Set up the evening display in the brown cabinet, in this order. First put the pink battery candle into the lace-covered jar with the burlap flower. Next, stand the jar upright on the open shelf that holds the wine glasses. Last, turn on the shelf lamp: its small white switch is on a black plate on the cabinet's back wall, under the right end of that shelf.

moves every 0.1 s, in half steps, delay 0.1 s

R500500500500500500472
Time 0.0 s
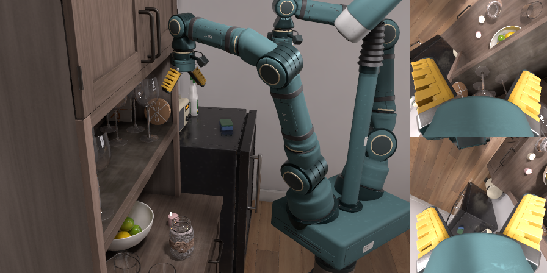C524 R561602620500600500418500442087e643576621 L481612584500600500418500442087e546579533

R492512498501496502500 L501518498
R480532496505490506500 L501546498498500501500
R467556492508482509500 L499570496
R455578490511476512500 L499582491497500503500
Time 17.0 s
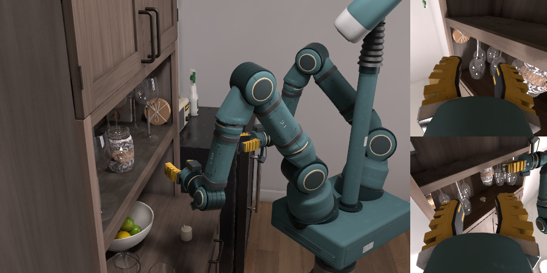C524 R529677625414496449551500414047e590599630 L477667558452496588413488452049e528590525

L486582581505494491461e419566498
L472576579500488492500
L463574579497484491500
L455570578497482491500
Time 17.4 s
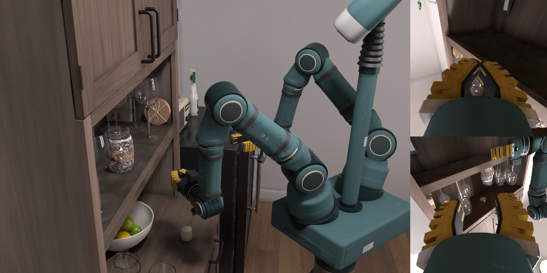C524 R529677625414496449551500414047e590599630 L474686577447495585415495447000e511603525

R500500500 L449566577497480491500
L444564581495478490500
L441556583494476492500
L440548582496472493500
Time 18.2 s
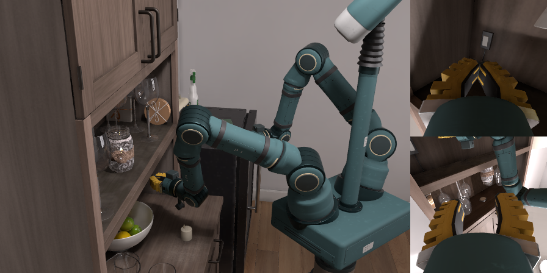C524 R529677625414496449551500414047e590599630 L450708613421506561439500421000e490627546

L447500578499466496500
L460494561499472496500e496520549
L473492542499480498500
L483492520500488500500
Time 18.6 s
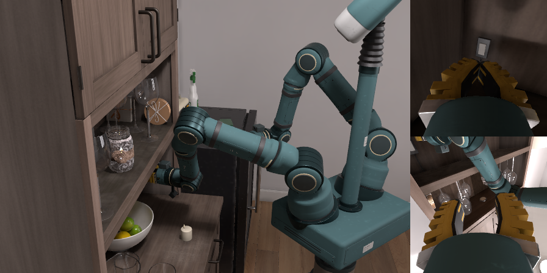C524 R529677625414496449551500414047e590599630 L441708628410509543457500410000e488633560

hold
L498498501
hold
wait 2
Le497504491
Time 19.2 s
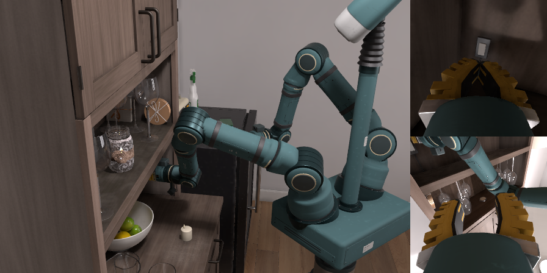C524 R529677625414496449551500414047e590599630 L439708629408508539460500408000e488634562

Le489520467
Le484536451
Le482548442
Le483552438
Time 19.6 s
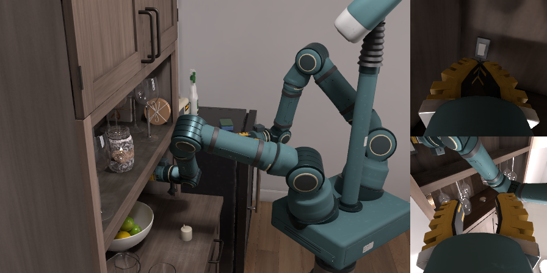C524 R529677625414496449551500414047e590599630 L439708629408509539461500408000e486638557

Le486558443
Le490560445
Le492568443
Le496572444
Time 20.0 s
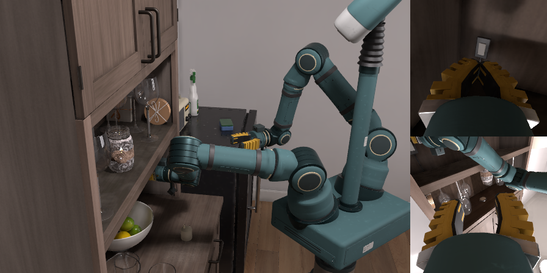C524 R529677625414496449551500414047e590599630 L439708629408509539461500408000e483650545

L500500500500502500500e500574452
Re499500498 Le504582453
Le509588457
Le513590464
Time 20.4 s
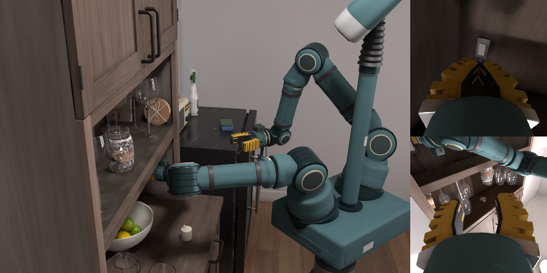C524 R529677625414496449551500414047e590598630 L439708629409509540460500408000e483665534

Le518590470
Le522592475
Le524586482
hold
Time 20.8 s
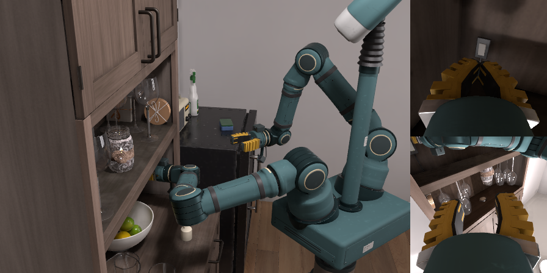C524 R529677625414496449551500414047e590599630 L439708629409509540460500408000e486684528

hold
hold
hold
L481502507e499506510
L462504516
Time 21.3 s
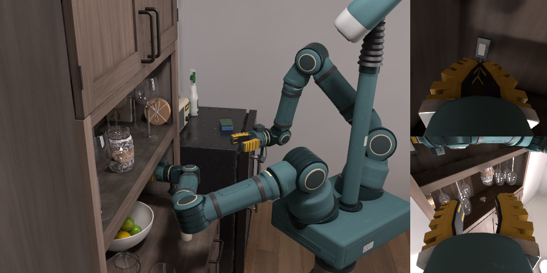C524 R529677625414496449551500414047e590599630 L439708629409509540460500408000e488690526

L439506528
L425508534
L421508534e491502550
L423508533
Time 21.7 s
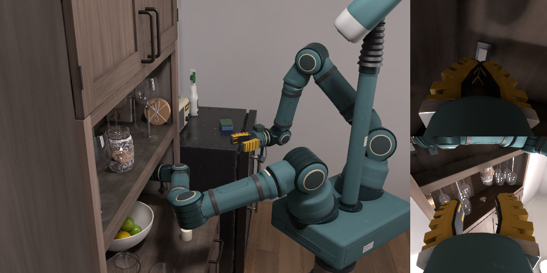C524 R529677625414496449551500414047e590599630 L428709634409509540460500408000e486689533

L437508529
L447506524500500500500
L459504519
L468504515
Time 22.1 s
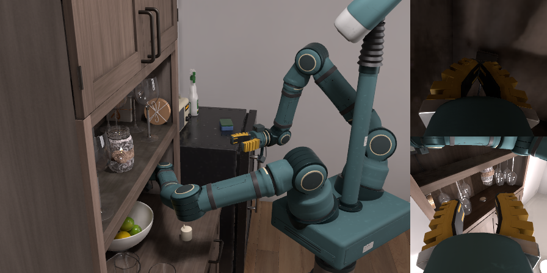C524 R529677625414496449551500414047e590599630 L413711640409509540460500408000e485689543

L483502509
hold
hold
hold
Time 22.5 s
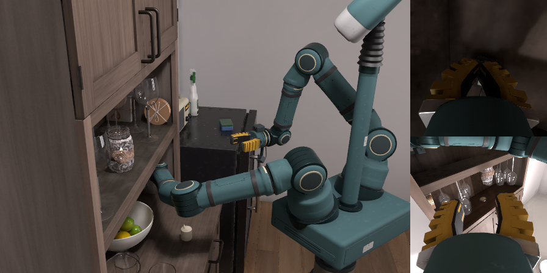C524 R529677625414496449551500414047e590599630 L409711643409509540460500408000e484689547

hold
L496500501
L493500502
L491500503
L491500503
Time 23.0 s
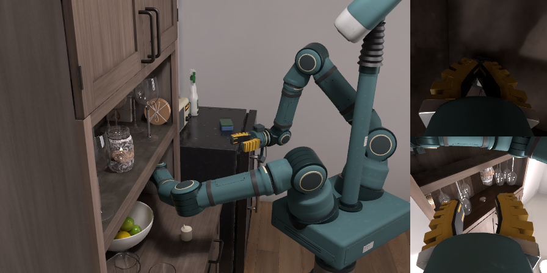C524 R529677625414496449551500414047e590599630 L408711643409509540460500408000e484689547

L489500501e501506504
L489500501
L489500501
L487500502
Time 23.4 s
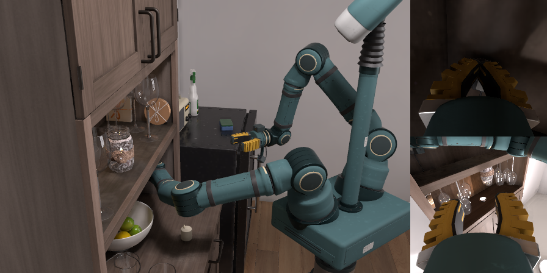C524 R529677625414496449551500414047e590599630 L406711643409509540460500408000e484690548

L485500502
L501500498
hold
L498500499
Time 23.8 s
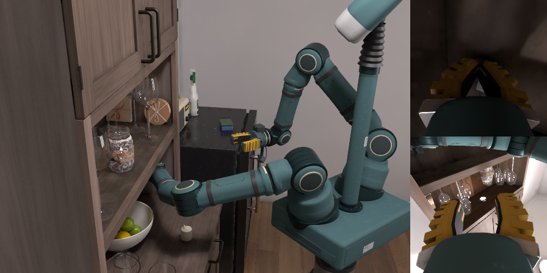C524 R529677625414496449551500414047e590599630 L406711643408508539460500408000e484690548

hold
hold
hold
L517498491
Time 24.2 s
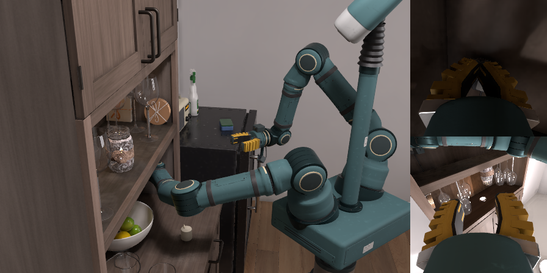C524 R529677625414496449551500414047e590599630 L407711643409509540460500408000e484689548

L539496483
L563494471
L579492466e507504442
L592492459e511508436
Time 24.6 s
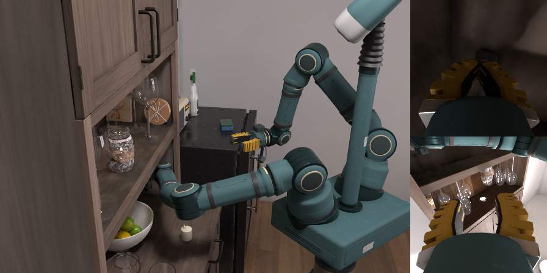C524 R529677625414496449551500414047e590599630 L416710639409509540460500408000e485688542

L596492458e512506439
L597492456e513504443
L598490459e513504450
L598492459e514506454
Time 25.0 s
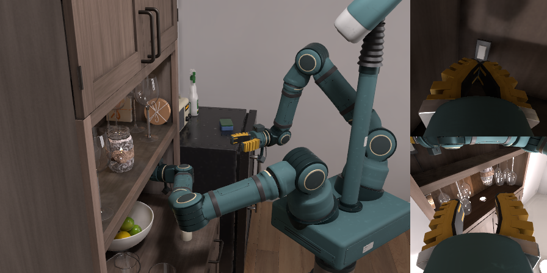C524 R529677625414496449551500414047e590599630 L436708630409509540460500408000e487690529

L598492459500500500540e515508457
L597490456500498500540e516510461
L596490458500498500540e516512467
L589492462500500500540e514510473
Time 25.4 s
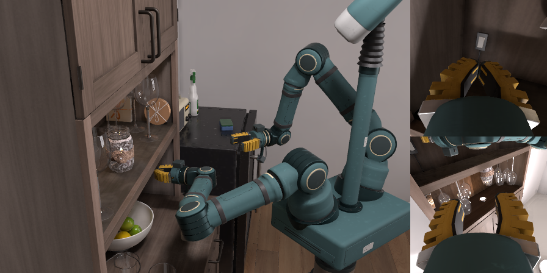C524 R529677625414496449551500414047e590599630 L457706621409509540460500408012e490691520

L579494466500500500538e513510479
L560496474e508510486
L541498481
L519498491
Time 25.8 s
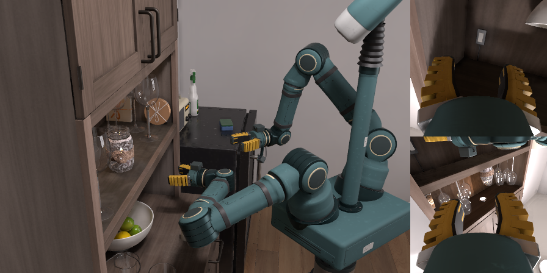C524 R529677625414496449551500414047e590599630 L472705615409509540460500408062e493693515

hold
hold
hold
hold
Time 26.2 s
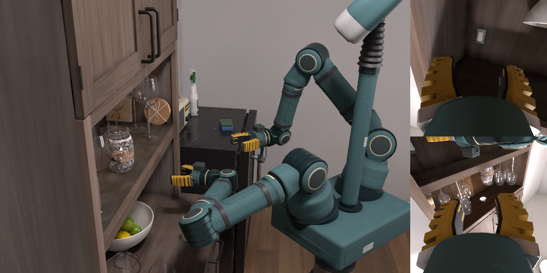C524 R529677625414496449551500414047e590599630 L473704614409509540460500408063e493693514

hold
hold
hold
hold
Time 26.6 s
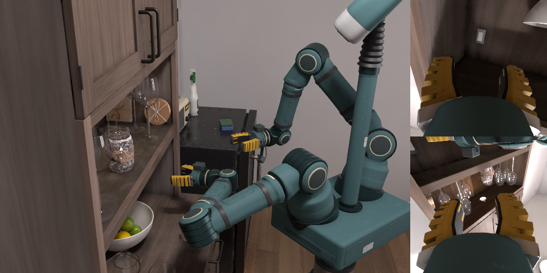C524 R529677625414496449551500414047e590599630 L473704614409509540460500408063e493693514

hold
hold
hold
hold
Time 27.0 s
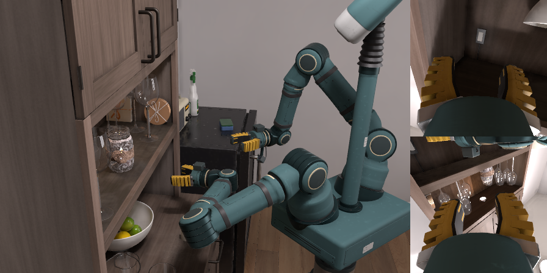C524 R529677625414496449551500414047e590599630 L473704614409509540460500408063e493693514

done
